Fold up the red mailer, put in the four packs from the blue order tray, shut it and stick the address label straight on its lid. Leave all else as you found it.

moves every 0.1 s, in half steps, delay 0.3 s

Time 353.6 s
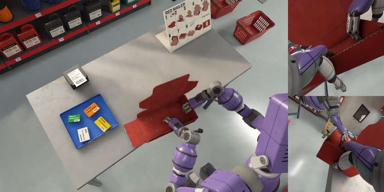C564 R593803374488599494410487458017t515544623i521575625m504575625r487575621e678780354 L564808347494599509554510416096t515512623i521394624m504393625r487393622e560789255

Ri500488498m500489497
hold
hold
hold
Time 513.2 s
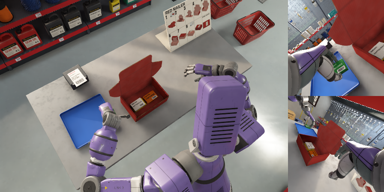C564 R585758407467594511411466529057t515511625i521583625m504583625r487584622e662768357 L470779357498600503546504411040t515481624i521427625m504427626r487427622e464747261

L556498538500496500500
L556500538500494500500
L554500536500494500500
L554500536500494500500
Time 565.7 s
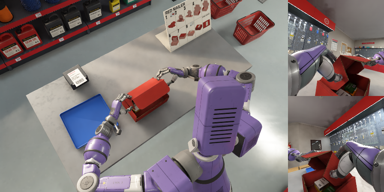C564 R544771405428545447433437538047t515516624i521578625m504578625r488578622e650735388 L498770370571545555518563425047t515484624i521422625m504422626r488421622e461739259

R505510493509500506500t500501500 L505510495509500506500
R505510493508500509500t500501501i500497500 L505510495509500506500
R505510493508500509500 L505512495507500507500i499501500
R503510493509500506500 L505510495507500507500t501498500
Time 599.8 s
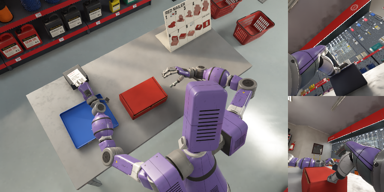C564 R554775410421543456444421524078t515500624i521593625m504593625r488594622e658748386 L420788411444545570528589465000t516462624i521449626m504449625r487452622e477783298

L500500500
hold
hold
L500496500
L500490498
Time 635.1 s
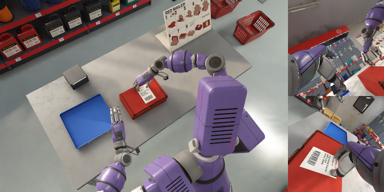C564 R516786403499600500408499461043t515519624i521576626m504576625r488576622e601709396 L483763345481553583512585449096t515512623i521395624m504393625r488393621e469733227

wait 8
R503494504t499499501m500502502
R505486505
R503478505t500501500m501500500
R504474501m500498499
R502472502
R502476502m500499499 L500500500
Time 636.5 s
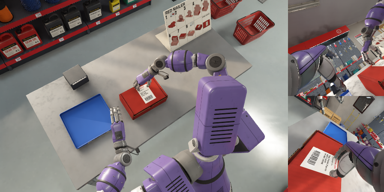C564 R516785404500600500408500461046t514516625i521576626m504578627r488576622e602708396 L483763345481553583512585449096t515512623i521395624m504393625r488393621e469733227

R502486502
hold
R500500500
hold
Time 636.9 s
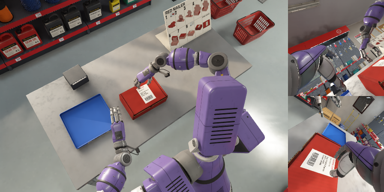C564 R517780404500600500408500461044t515517624i521576626m504576626r488576622e603705396 L483763345481553583512585449096t515512623i521395624m504393625r488393621e469733227

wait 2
R513490504501504504500t500496500i500504500m500504500r500504500
R528478507500510508500t500491500i500509500m500509500r500510500
R549466513498514513500t500486500i500514500m500514500r500514500
R562462514497516515500t500483500i500516500m500516500r500516500
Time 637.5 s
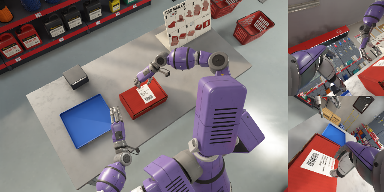C564 R517779404500600500408500461044t515517624i521576626m504576625r488576622e604705396 L483763345481553583512585449096t515512623i521395624m504393625r488393621e469733227

R569460517497520517500t501482500i500517500m500517500r500516500
R569460517499520516500t501484498i500512499m500516500r500515500
R571464517497520517500i500508498
R575470518498520519500t500496499
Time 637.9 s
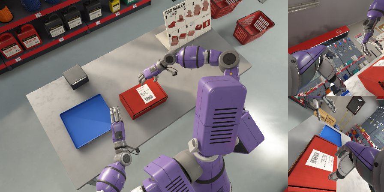C564 R526772407492600499405492469072t514503625i521591626m504591625r488591622e618702396 L483763345481553583512585449096t515512623i521395624m504393625r488393621e469733227

R577478519498522519500e606532469
R578484521498522519500
R578494523497520517500
R574496524499516515500
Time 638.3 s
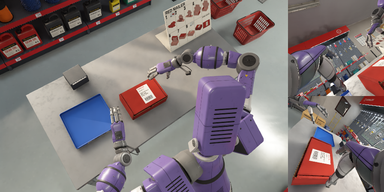C564 R540765410479598501404479484096t515488623i521601626m504606626r488606622e640702392 L483763345481553583512585449096t515512623i521395624m504393625r488393621e469733227

R574502524498516513500
R576502524499516515500
R578502525499516515500
R577504527498514513500
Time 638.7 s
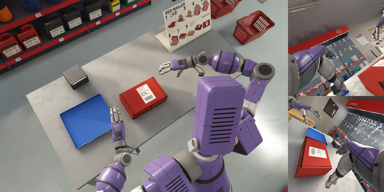C564 R556762415467594503406467499096t515488623i521601626m504607625r488606622e659710384 L483763345481553583512585449096t515512623i521395624m504393625r488393621e469733227

R575504530498514513500e540520457
R571504527498514513500
R559504521498512511500
R544506516499508506500
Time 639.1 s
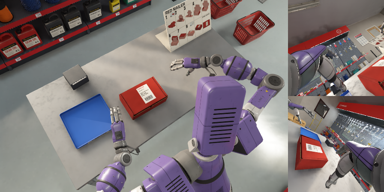C564 R572763421457590507410457510096t515488623i521601626m504607625r488606622e672719373 L483763345481553583512585449096t515512623i521395624m504393625r488393621e469733227

R522500510
R507500503500502500500
hold
hold
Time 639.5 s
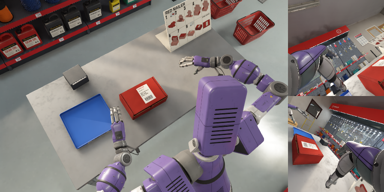C564 R584763426451587510415450517096t515488623i521601626m504607625r488606622e677722366 L483763345481553583512585449096t515512623i521395624m504393625r488393621e469733227

R500500500
hold
hold
hold
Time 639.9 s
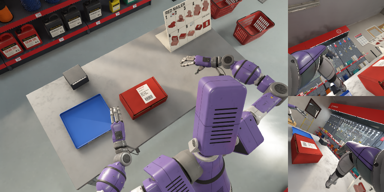C564 R585763426451587510415450518096t515488623i521601626m504607625r488606622e678722366 L483763345481553583512585449096t515512623i521395624m504393625r488393621e469733227

hold
hold
hold
hold
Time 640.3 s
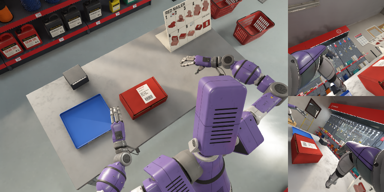C564 R585763426451587510415450518096t515488623i521601626m504607625r488606622e678722366 L483763345481553583512585449096t515512623i521395624m504393625r488393621e469733227

hold
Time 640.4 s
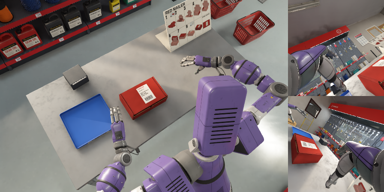C564 R585763426451587510415450518096t515488623i521601626m504607625r488606622e678722366 L483763345481553583512585449096t515512623i521395624m504393625r488393621e469733227

hold
hold
hold
hold
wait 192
done
